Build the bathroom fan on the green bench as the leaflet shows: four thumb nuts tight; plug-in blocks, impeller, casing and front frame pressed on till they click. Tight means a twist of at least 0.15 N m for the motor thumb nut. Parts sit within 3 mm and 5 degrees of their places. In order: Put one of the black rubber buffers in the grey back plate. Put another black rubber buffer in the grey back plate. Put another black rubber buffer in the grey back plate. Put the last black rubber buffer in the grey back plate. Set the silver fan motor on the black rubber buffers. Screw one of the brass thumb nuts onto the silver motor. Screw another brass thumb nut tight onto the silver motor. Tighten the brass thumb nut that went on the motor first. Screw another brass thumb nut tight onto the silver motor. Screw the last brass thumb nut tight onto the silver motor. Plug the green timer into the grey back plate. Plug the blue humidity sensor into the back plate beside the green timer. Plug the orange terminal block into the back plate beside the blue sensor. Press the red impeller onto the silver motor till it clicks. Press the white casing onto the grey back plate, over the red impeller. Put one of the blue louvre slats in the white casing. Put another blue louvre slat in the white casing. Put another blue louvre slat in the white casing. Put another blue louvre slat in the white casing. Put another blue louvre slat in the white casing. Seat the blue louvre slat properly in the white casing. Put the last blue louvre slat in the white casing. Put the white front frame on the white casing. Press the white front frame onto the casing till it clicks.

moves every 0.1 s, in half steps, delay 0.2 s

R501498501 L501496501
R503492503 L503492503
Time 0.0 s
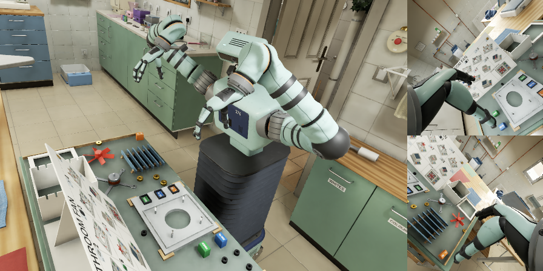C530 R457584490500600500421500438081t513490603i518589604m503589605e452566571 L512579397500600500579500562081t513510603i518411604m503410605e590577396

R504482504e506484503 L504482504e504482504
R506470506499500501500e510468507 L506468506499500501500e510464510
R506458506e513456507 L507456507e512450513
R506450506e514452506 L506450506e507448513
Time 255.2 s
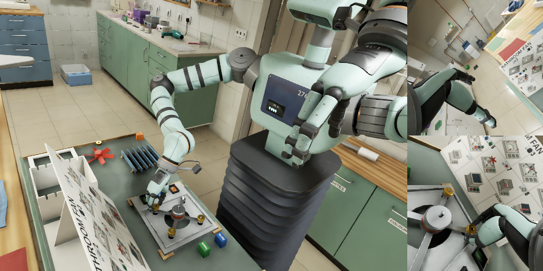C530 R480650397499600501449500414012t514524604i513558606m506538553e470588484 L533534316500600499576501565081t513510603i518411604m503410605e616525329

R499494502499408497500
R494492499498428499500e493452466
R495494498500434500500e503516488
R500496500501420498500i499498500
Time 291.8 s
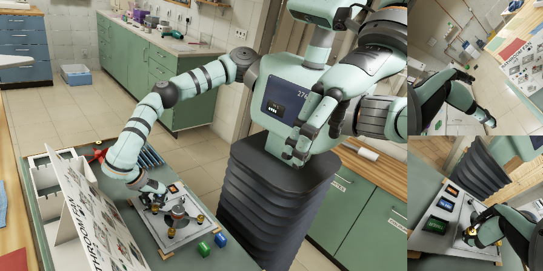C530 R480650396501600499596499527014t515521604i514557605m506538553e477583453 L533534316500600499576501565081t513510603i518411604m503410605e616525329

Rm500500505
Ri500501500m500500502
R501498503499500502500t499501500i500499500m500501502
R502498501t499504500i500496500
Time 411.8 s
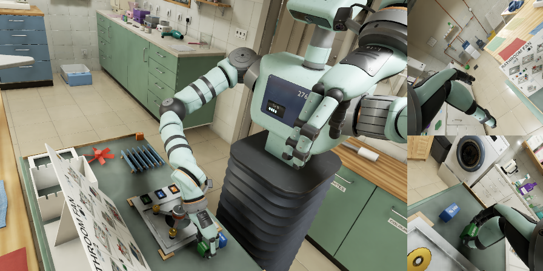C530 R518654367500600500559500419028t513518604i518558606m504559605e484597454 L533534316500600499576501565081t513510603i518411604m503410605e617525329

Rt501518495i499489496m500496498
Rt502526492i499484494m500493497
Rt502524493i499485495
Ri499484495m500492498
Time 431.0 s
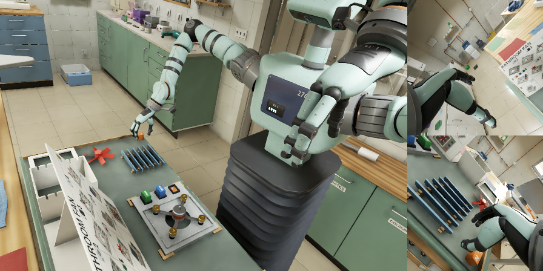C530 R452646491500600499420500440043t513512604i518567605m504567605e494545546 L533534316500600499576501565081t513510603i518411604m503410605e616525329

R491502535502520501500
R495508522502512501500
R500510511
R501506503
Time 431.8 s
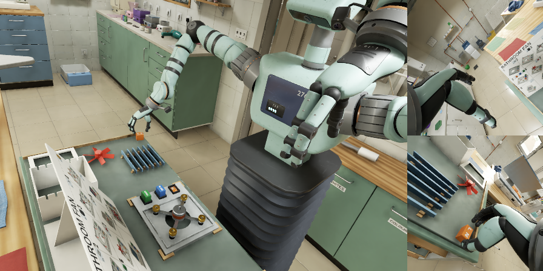C530 R448649502500600500409500459043t513512604i518567605m504567605e496547549 L532534316500600499576501565081t513510603i518411604m503410605e616525329

hold
R504494502
hold
hold
hold
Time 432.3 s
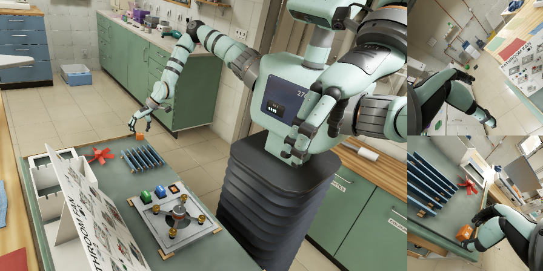C530 R448648502500600500409500459043t513512604i518567605m504567605e497547549 L533534316500600499576501565081t513510603i518411604m503410605e616525329

R499506502t500498500i500502500m500502500
R496516500500496500500
R498518499
R500516500
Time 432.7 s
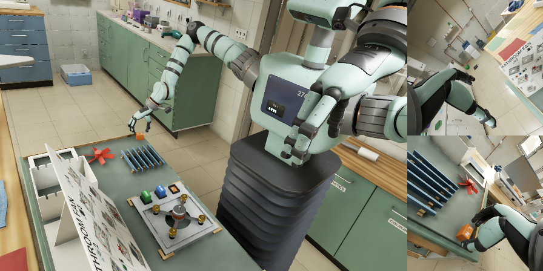C530 R447650502500600500409500459044t513511604i518568605m504568605e497548549 L533534316500600499576501565081t513510603i518411604m503410605e616525329

R502512501
R504506502
hold
R503496499
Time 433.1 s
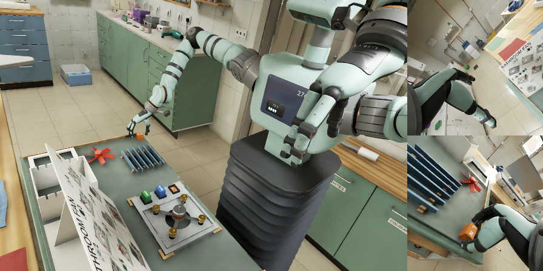C530 R447654502500600500409501458046t513510604i518568605m503569605e497554551 L532534316500600499576501565081t513510603i518411604m503410605e616525329

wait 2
Rt500504500i500497500m500497500
Rt500506500i500495500m500495500
Ri500495500m500495500
Rt500504500i500495500m500495500
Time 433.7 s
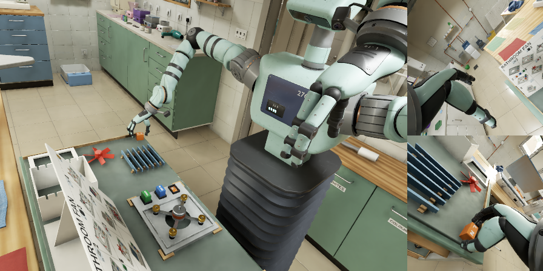C530 R447654502500600500409501458043t513511604i518567605m504567605e497554551 L533534316500600499576501565081t513510603i518411604m503410605e616525329

Rt500504500i500495500m500495500
Ri500495500m500495500
Rt500504500i500495500m500495500
Rt500504500i500495500m500495500
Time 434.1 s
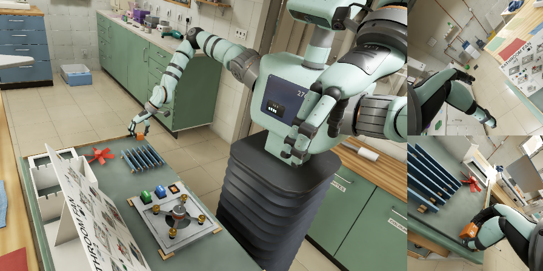C530 R447654502500600500409501458031t513517604i518560605m504560605e497554551 L533534316500600499576501565081t513510603i518411604m503410605e616525329

Rt500499500i499500500m500499500
Rt500509499i499495499m500497499
Rt501518496i499490497m500495498
Rt502525492i500485495m500492497
hold
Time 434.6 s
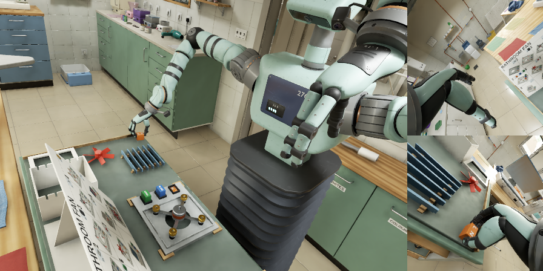C530 R447654502500600500409501458027t513518605i517558605m504558606e497554551 L533534316500600499576501565081t513510603i518411604m503410605e616525329

R502494501t502524492i500484495m500490496
R502476501499494502500
R505458498499488502500
R513454486500480500500
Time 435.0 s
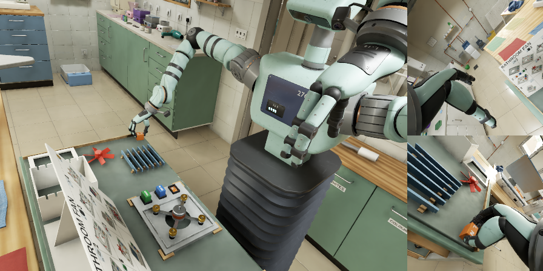C530 R447654502500600500409500458024t513520604i518557605m503557605e497554551 L533534316500600499576501565081t513510603i518411604m503410605e616525329

R518456473501474498500e505464493
R526468461500470500500e509488504
R531484450500466500500e497498497
R536494444498464499500e484502486
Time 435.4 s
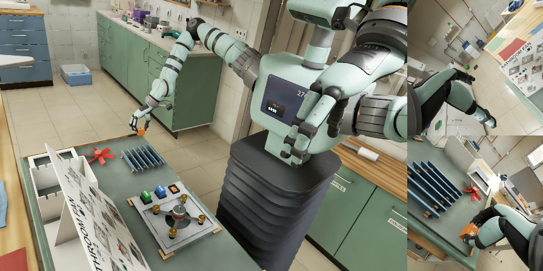C530 R449645499500600501416501445024t513520604i518557605m503557605e497544548 L532534316500600499576501565081t513510603i518411604m503410605e616525329

R534498443498464499500e478500481
R533496445500466500500e479504484
R535498445500466500500
R536498444498464499500
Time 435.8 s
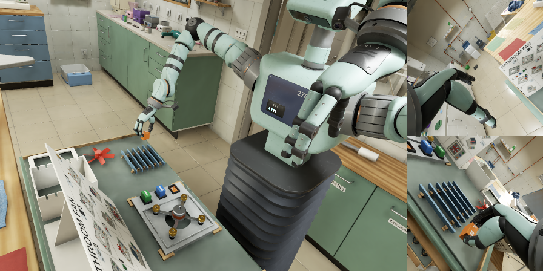C530 R456644487500600500434500425024t513520604i518557605m503557605e495544546 L533533316500600499576501565081t513510603i518411604m503410605e616525329

R537496442498464499500
R537496440500464500500
R537496440500462500500
R538496438500462500500
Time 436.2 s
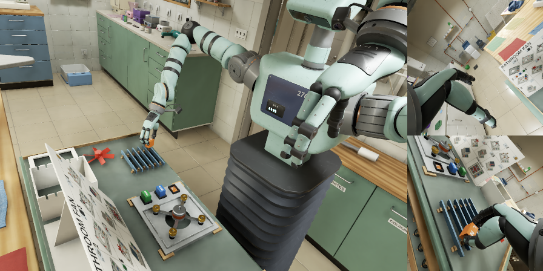C530 R462644476500600500453500412024t513520604i518557605m503557605e491549545 L533534316500600499576501565081t513510603i518411604m503410605e616525329

R538498438500462500500
R540498439498462499500
R539496441498462499500
R537496440500462500500
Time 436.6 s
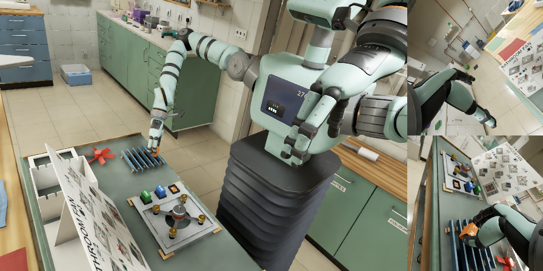C530 R471644461500600501482501402024t513520604i518557605m503557605e486556541 L533534316500600499576501565081t513510603i518411604m503410605e616525329

R537498440500462500500
R537498440500462500500
R535498439500464500500
R537498440498464499500
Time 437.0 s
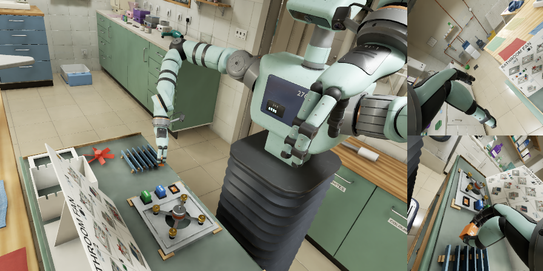C530 R479644448500600500512500401024t513520604i518557605m503557605e481566534 L533534316500600499576501565081t513510603i518411604m503410605e616525329

R537498440498464499500
R537496442499464502500
R533496449500468500500
R527500459500474500500
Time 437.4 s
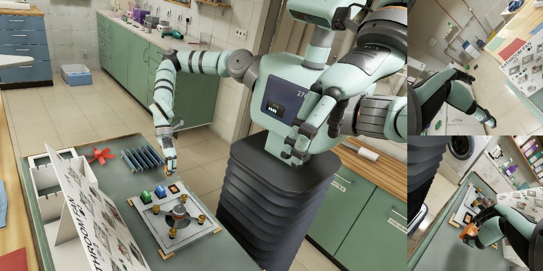C530 R486645434500600500539500408024t513520604i518557605m503557605e475576523 L533534316500600499576501565081t513510603i518411604m503410605e616525329

R519506471500482500500
R512510483500490500500
R505508493
R502504501
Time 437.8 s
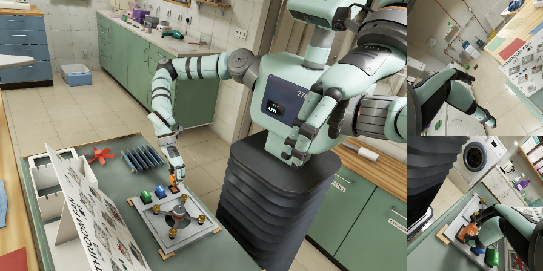C530 R492645425500600501557500418024t513520604i518557605m503557605e472582512 L533534316500600499576501565081t513510603i518411604m503410605e616525329

hold
R502498501
hold
hold
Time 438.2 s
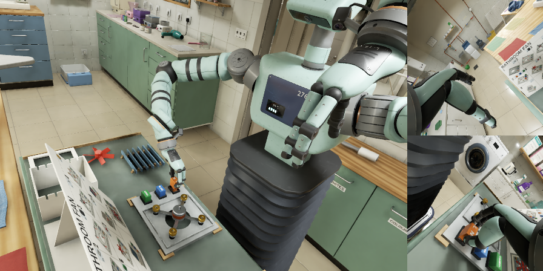C530 R492647424500600500558500419024t513520604i518557605m503557605e472583511 L533534316500600499576501565081t513510603i518411604m503410605e616525329

hold
hold
R499498502
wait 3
R502498501500496500500
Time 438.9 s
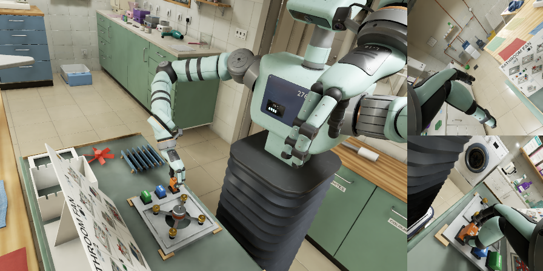C530 R492647424500600500558500418024t513520604i518557605m503557605e472583511 L533534316500600499576501565081t513510603i518411604m503410605e616525329

R501498498500494500500
R501498498500494500500
hold
R501502503
R501508503
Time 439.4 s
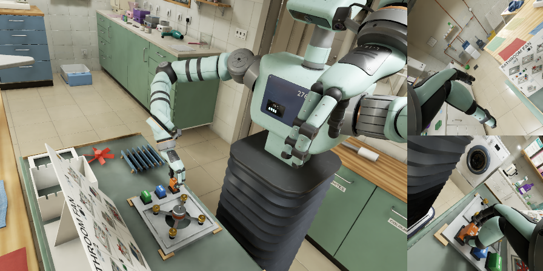C530 R492647424500600501561500420024t513520604i518557605m503557605e472584510 L533534316500600499576501565081t513510603i518411604m503410605e616525329

R502510501m501491498
R502510501
R501510503
R501510503
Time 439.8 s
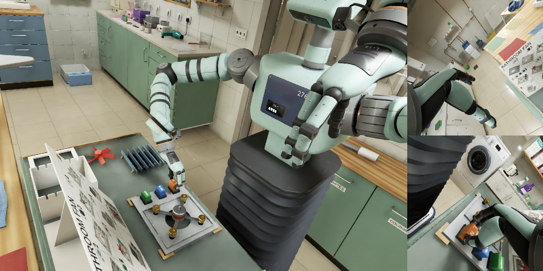C530 R492649424500600500561500421024t513520604i518557605m503557605e472585510 L533534316500600499576501565081t513510603i518411604m503410605e616525329

R501510503
R501512503
hold
hold
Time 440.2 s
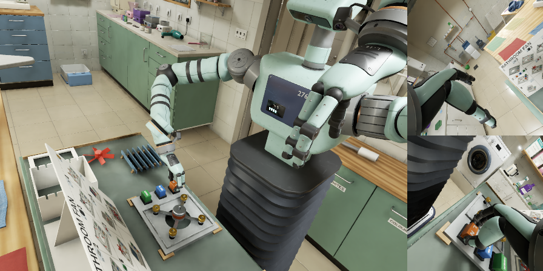C530 R492651423500600500561500421024t513520604i518557605m504557606e473586510 L533534316500600499576501565081t513510603i518411604m503410605e616525329

R499510502502500501500
hold
R500510504
Rt501519495i499488497m500493498
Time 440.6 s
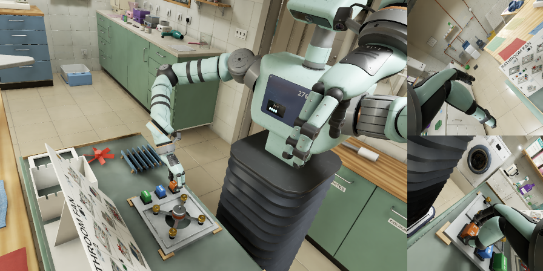C530 R492651423500600500561500421024t513520604i518556605m504557606e472586510 L533534316500600499576501565081t513510603i518411604m503410605e616525329

R500504504t500507499i499496499m500498499
R500498504t500499500i500501500m500501500
R499498502t500499500m500501500
R499496502t500498500i500501500m500501500
R498480504t500498500i500502500m500502500
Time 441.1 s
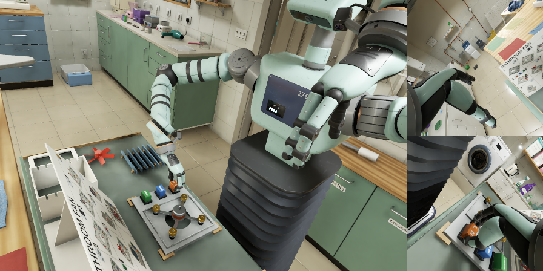C530 R492651423500600501561501421026t513519604i518557605m503557606e472586510 L533534316500600499576501565081t513510603i518411604m503410605e616525329

R492464508500504500500t500495500i500505500m500506500
R472462518500508500500t500494500i500509500m500509499
R448470529500512500500i500507500
R428486538500516500500t500498500i500503500m500503500
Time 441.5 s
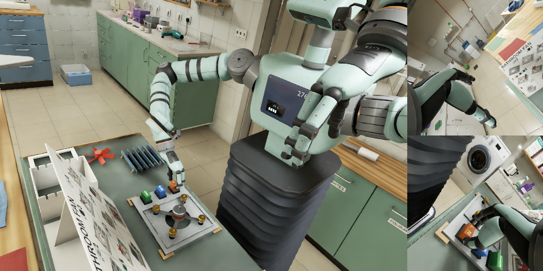C530 R491647424500600501560501420033t513516605i518561605m503562606e472583511 L533534316500600499576501565081t513510603i518411604m503410605e616525329

R415496544500518500500
R412502546500518500500m500499500
R412502546499518502500
R414502547499520502500m500499500
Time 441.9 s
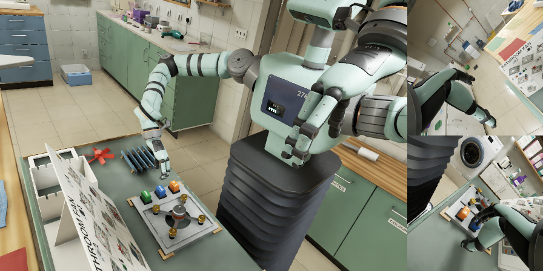C530 R476644432500600501550501414043t513512605i518567605m503568605e473577518 L533534316500600499576501565081t513510603i518411604m503410605e616525329

R414502547500520500500
R414502545500518500500
R414500545499518502500
R413500545501518503500
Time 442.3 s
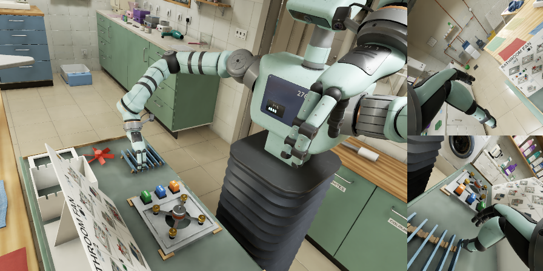C530 R456645442501600500537500407043t513512605i518567605m503567605e475576523 L533534316500600499576501565081t513510603i518411604m503410605e616525329

R414502545502520501500
R414502545501520503500
R415502544501518503500
R426500539499516502500
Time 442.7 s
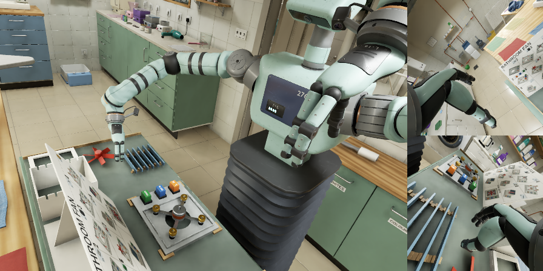C530 R437646452501600500524500403043t513512605i518567605m503567605e475577523 L533534316500600499576501565081t513510603i518411604m503410605e616525329

R440502533499514502500
R458506521501510503500
R475510511
R492508503502502501500
